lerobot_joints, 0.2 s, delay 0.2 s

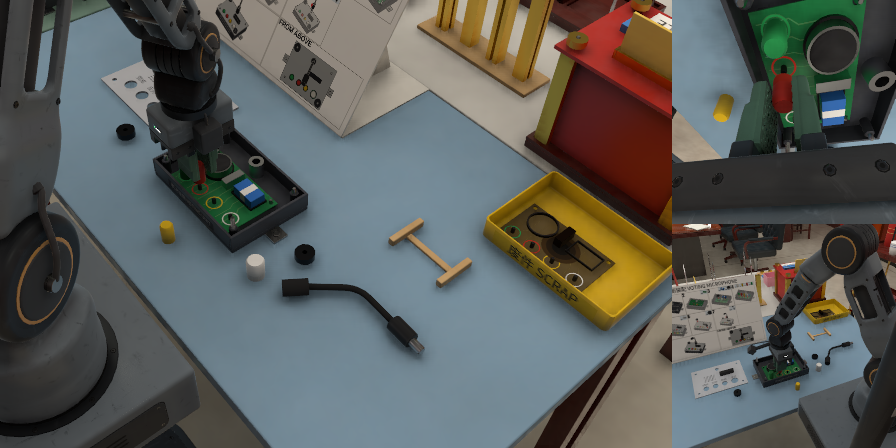R joints -31 25 127 0 28 -60, 365 181 66, 0 0 -100, 100 1 0, 16. Torso joints 505. Base. Camera 10 -482 787, 45 48 -75, 76 -65 4
{"j1.pos": -30.6, "j2.pos": 25.4, "j3.pos": 127.0, "j4.pos": -0.1, "j5.pos": 27.5, "j6.pos": -59.7, "grip.pos": 17, "t1.pos": 505.0, "forward.pos": 0.0, "left.pos": 0.0, "turn_left.pos": 0.0}

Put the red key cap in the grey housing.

{"j1.pos": -30.7, "j2.pos": 27.3, "j3.pos": 126.7, "j4.pos": -0.1, "j5.pos": 25.9, "j6.pos": -59.7, "grip.pos": 0, "t1.pos": 505.0, "forward.pos": 0.2, "left.pos": 0.0, "turn_left.pos": 0.0}
